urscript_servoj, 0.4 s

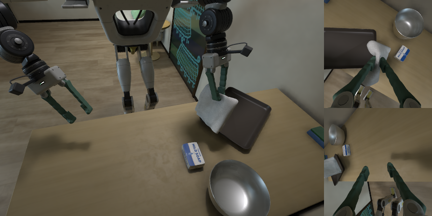R joints 126 62 -101 109 -47 2 -34, 632 -298 998, 40 44 -80, -4 -87 -50, 60. L joints 142 18 -114 91 -74 -4 3, 703 201 1047, 41 14 -90, 38 -93 2, 9. Torso joints 435. Camera 1045 -147 1429, -64 24 -73, 28 96 7
servoj([2.1945, 1.0889, -1.7700, 1.9050, -0.8267, 0.0287, -0.5887]) # right
rq_move(133) # right
servoj([2.4747, 0.3212, -1.9841, 1.5808, -1.2868, -0.0775, 0.0568]) # left
rq_move(236) # left
set_torso([0.435])

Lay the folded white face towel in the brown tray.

servoj([2.4835, 0.4216, -2.0402, 1.5376, -1.2899, -0.0733, 0.0247]) # left
rq_move(245) # left
